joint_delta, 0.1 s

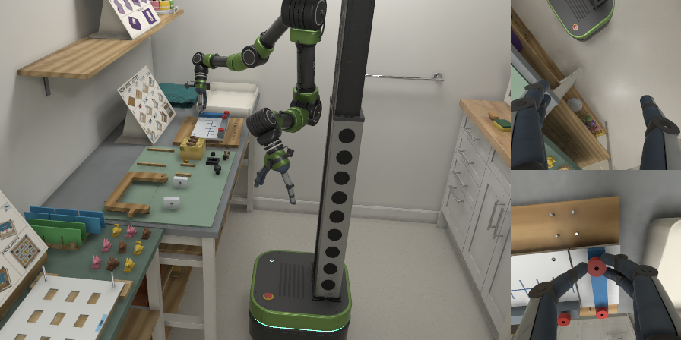R joints 32 33 49 31 -104 58, 561 -460 92, -1 -4 -100, 4 -100 4, 18, tips 0 -19 145, 12 15 147, -12 17 146. L joints 65 -18 125 -38 -98 -113, 137 486 168, 0 -6 -100, -78 62 -4, 126, tips 0 75 145, 12 -74 147, -12 -74 147. Torso joints 816. Base. Camera 105 1854 949, 6 -89 -46, -100 -9 3

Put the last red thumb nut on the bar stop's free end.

R502502479499520484485t500512496i500490497m500489496 B500500500
